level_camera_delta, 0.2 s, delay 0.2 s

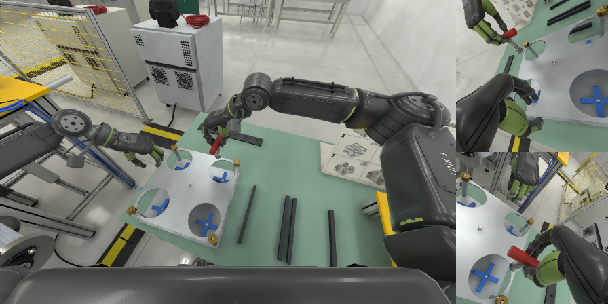R -36 384 344, 1 100 -1, -93 1 36, 17, tips 15 31 124, 23 63 125, 7 64 124, -10 43 56, -22 42 51. L -269 440 295, 1 100 1, -97 1 -25, 31, tips 15 -24 124, 24 -70 126, 6 -70 125, -9 -40 65, -21 -39 59. Base. Head 0 52. Camera 593, 0 79 62, 100 0 0

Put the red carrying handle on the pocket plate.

R434499432501501500485t502518494i499491497m499492497r500500500l500500500 L506514488500522500501t500500500i500500500m500500500r500500499l500500500 B500500500
